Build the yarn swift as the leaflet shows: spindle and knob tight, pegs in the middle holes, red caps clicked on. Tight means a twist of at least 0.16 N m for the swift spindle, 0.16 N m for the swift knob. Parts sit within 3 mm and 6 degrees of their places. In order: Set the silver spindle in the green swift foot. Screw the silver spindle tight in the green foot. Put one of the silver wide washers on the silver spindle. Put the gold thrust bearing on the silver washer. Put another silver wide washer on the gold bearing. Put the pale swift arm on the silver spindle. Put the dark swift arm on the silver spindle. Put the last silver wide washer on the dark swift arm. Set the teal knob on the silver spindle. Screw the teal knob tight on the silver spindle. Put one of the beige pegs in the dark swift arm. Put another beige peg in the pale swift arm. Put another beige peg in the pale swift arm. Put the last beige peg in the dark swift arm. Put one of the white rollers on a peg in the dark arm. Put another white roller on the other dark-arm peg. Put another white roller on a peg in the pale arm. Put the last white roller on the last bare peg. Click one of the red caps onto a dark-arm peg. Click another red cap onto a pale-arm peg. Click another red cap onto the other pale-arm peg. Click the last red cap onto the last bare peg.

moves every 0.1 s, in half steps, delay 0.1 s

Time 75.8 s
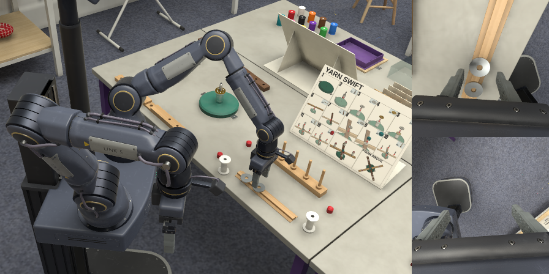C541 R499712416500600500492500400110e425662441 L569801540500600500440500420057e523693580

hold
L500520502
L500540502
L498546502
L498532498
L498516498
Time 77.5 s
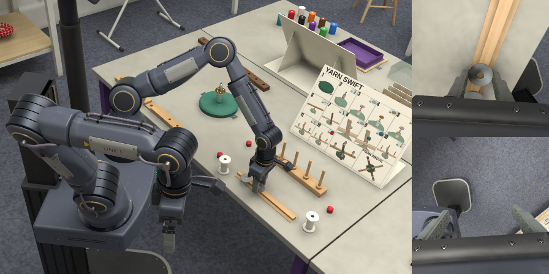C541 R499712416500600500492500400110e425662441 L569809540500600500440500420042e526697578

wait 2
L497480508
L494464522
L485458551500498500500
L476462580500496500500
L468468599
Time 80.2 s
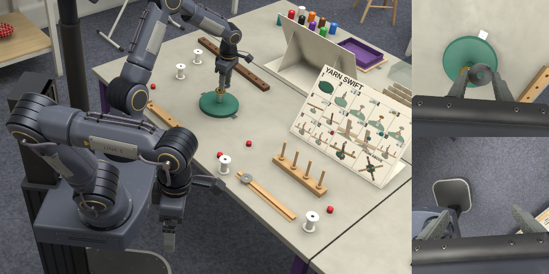C541 R499712416500600500492500400110e425661441 L538779651500600499450500413042e479678622

L490516525502498500500
L497516506
hold
hold
hold
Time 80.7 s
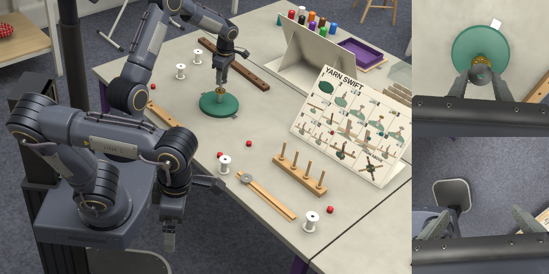C541 R499712416500600500492500400110e425661441 L536781659500600500451500413042e480680624

hold
hold
L496496496
hold
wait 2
L498502500
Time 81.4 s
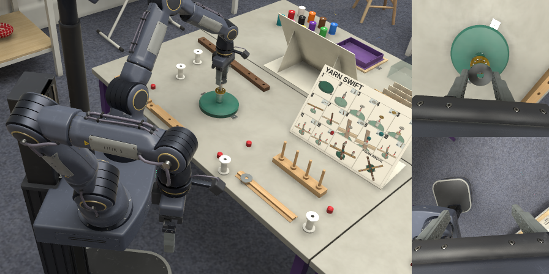C541 R499712416500600500492500400110e425661441 L536781659500600500451500413042e479680624

L498506500
L498512500
L500518500
L500530498
L500538498
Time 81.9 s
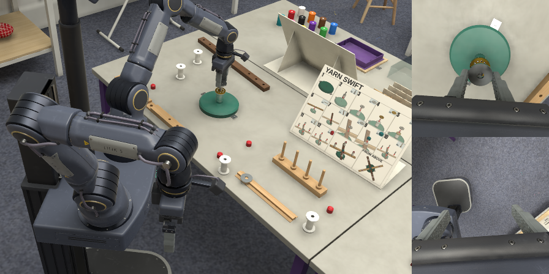C541 R499712416500600500492500400110e425661441 L536785659500600500451500413042e481682625

L498540500
L498542498
L500528498
hold
hold
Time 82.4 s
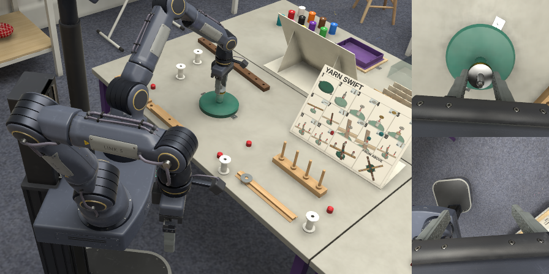C541 R499712416500600500492500400110e425662441 L536792659500600500451500413042e483685627

L500498498
L500498498500500500515
hold
hold
hold
hold
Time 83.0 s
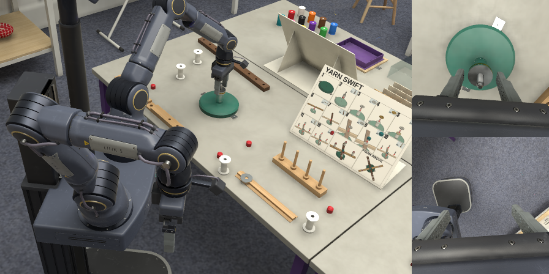C541 R499712416500600500492500400110e425661441 L536792659500600500451500413057e483685627

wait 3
L496474498
L492448495
L483426492500504498500
L467426487500508500500
L437452482500512500500
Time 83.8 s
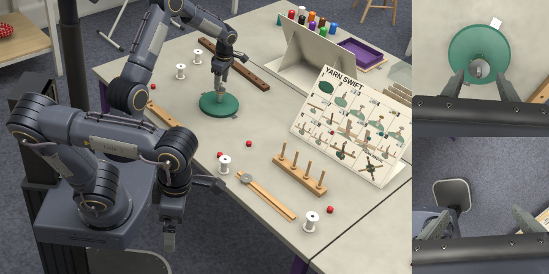C541 R499712416500600500492500400110e425661441 L534781658501600500450500413057e477678623

L410488477498514500500
L394516478498514500500
L391528479500514500500
L396534478500514500500
L396538476500514502500
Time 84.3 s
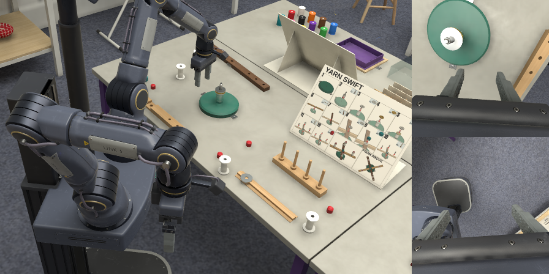C541 R499712416500600500492500400110e425661441 L511781653501600500440500420057e465669616

L400536474500514502500
L398536474500516500500
L398534472500516500500
L398534472500514500500
L400540474500514500500
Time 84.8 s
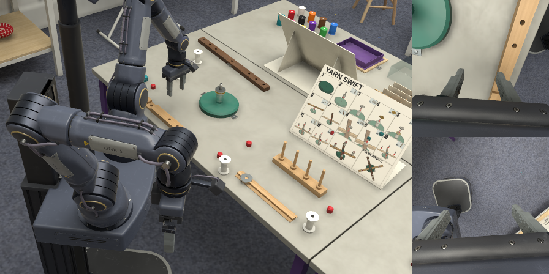C541 R499712416500600500492500400110e425661441 L485791646500600500430500429057e459666612

L412544479500512500500
L441546488500508502500
L474540497500504502500
L496524502500502500500
L500508500
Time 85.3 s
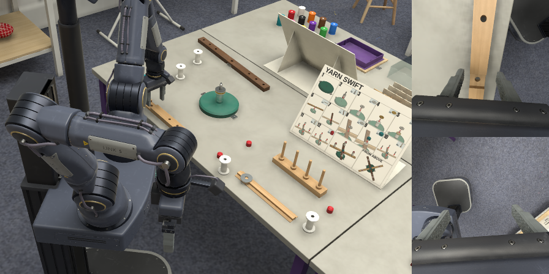C541 R498712416500600500492500400110e425661441 L470802643500600500424500434057e458670618

hold
hold
L504522500
L508544501500502500500
L508550501
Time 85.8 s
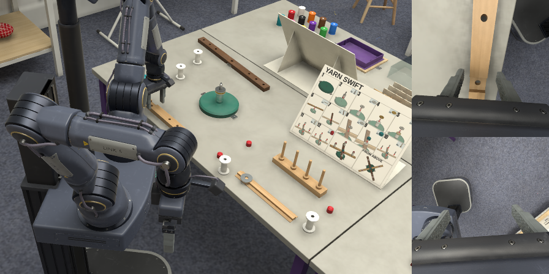C541 R498712416500600500492500400110e425661441 L471807643500600500424500435057e459673622

L504538500
L500520500
L500506500
hold
L500498500500500500460
L498498500500500500460
